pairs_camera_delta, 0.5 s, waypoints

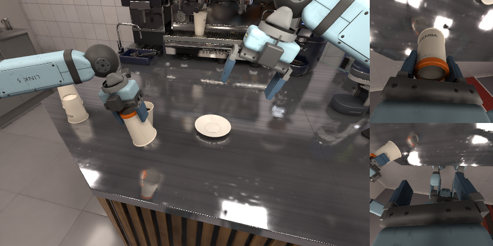R 138 -88 419, -29 74 61, 94 34 3, 94. L -152 -20 565, 27 74 62, 95 -10 -30, 59. Camera 521, 0 -79 -62

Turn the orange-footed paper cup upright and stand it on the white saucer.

R: position x=-12 y=-47 z=+81 rotation rx=+3.2 ry=-22.9 rz=+22.7 | L: position x=+39 y=-57 z=-23 rotation rx=+1.3 ry=+12.8 rz=-31.8 grip=-1
